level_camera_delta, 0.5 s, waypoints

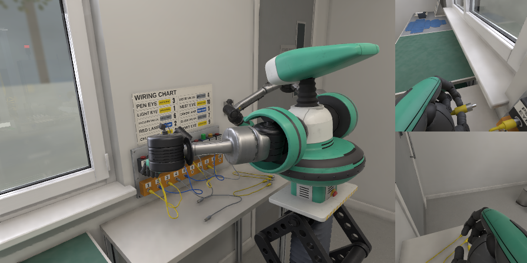R 237 384 1276, -6 85 53, 99 0 10, 10, tips 17 29 106, 17 65 108, 6 43 74, -10 40 66, -21 39 59. L -220 439 950, -33 84 42, 70 -8 71, 2, tips 17 -34 106, 20 -57 108, 7 -45 63, -10 -43 56, -22 -42 51. Base. Camera 666, -1 27 96, 100 5 0

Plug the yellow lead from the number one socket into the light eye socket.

R500500500500500500501t500500500i500500500m500500500r500500500l500500500 L547502570499510499498t502492496i501510495m500500500r500500500l500500500 B500500500
